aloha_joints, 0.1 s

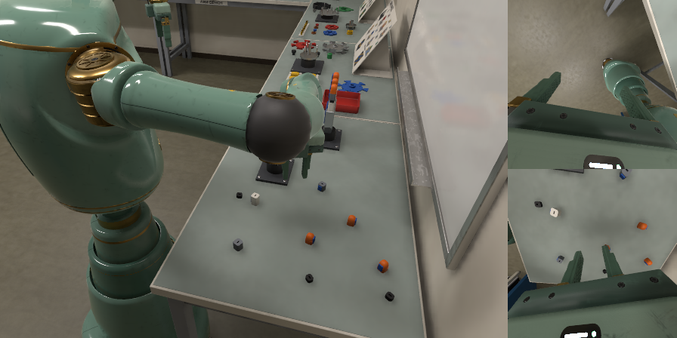R joints 103 58 -113 115 -119 87 -38, 421 -275 170, 1 0 -100, 94 -35 1, 36. L joints -33 79 58 128 151 -142 87, 293 438 304, 0 0 -100, 0 -100 0, 110. Torso joints 368. Base. Camera 45 -850 711, 33 72 -61, 91 -42 0
[-0.582, 1.387, 1.016, 2.239, 2.631, -2.475, 1.510, 1.00, 1.804, 1.008, -1.969, 2.009, -2.077, 1.520, -0.664, 0.33, 0.368, 0.000, 0.000, 0.000]

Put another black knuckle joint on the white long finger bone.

[-0.582, 1.388, 1.015, 2.239, 2.630, -2.475, 1.510, 1.00, 1.769, 1.133, -2.021, 2.002, -2.108, 1.447, -0.847, 0.33, 0.368, 0.000, 0.000, 0.001]
